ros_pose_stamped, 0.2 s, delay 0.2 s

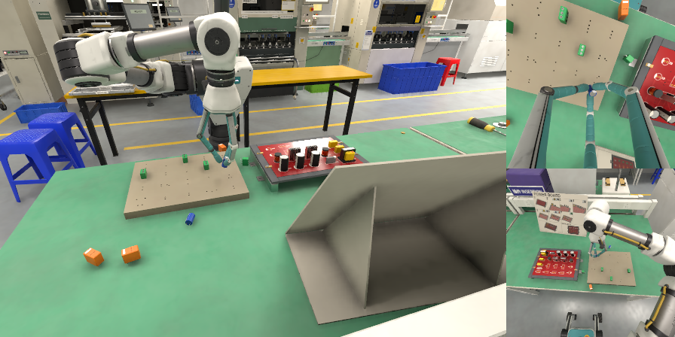R 608 -112 66, -12 0 -99, 26 97 -3, 10, tips 0 -11 199, 11 5 199, -11 5 199. Base. Camera 1189 -218 398, -81 26 -53, 30 95 0
pose: {position: {x: 0.6081, y: -0.1124, z: 0.0657}, orientation: {x: -0.130, y: -0.990, z: 0.009, w: 0.060}}
gripper: {position: 0.0099}
thumb: {thumb_x: 0.0000, thumb_y: -0.0106, thumb_z: 0.1994}
index: {index_x: 0.0106, index_y: 0.0047, index_z: 0.1993}
middle: {middle_x: -0.0107, middle_y: 0.0050, middle_z: 0.1993}
base: {forward: 0.0000, left: 0.0000, turn_left: 0.000}

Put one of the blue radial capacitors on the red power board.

pose: {position: {x: 0.5735, y: -0.0539, z: 0.0666}, orientation: {x: 0.243, y: -0.965, z: -0.024, w: 0.091}}
gripper: {position: 0.0000}
index: {index_x: 0.0029, index_y: 0.0034, index_z: 0.1971}
middle: {middle_x: -0.0034, middle_y: 0.0042, middle_z: 0.1972}
